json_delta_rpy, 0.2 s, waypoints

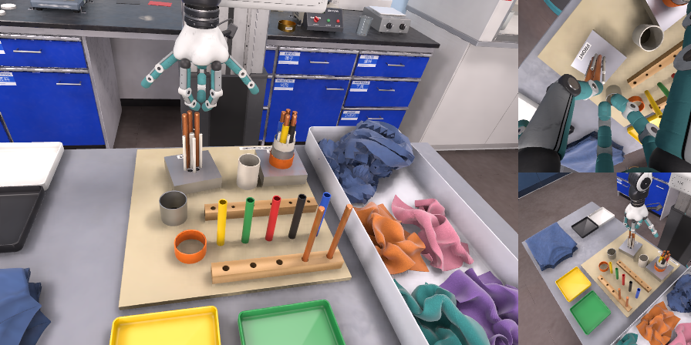R 378 -109 221, 0 -1 -100, 99 -10 0, 18, tips 0 -17 146, 112 -36 130, 10 13 146, -10 14 146, -112 -36 130. Camera 995 -156 548, -74 23 -63, 21 97 11

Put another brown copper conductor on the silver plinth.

{"arm": {"position": {"x": 31.7, "y": 18.7, "z": 5.0}, "rotation": {"roll": 0.2, "pitch": 0.3, "yaw": 0.3}, "thumb": {"thumb_x": 0.0, "thumb_y": -0.1, "thumb_z": 0.0}, "index": {"index_x": 0.5, "index_y": -0.3, "index_z": -0.6}, "middle": {"middle_x": 0.0, "middle_y": 0.2, "middle_z": 0.0}, "ring": {"ring_x": 0.5, "ring_y": -0.6, "ring_z": 0.1}, "little": {"little_x": -0.2, "little_y": 0.0, "little_z": -0.2}}}
